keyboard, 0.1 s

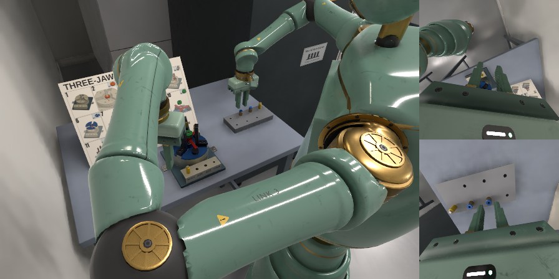R 130 605 895, 0 100 -1, -87 0 -49, 23. L -104 408 385, 1 100 -1, -98 1 17, 28. Base. Camera 685, 0 67 75, 100 0 0

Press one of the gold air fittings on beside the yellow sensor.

R> f5
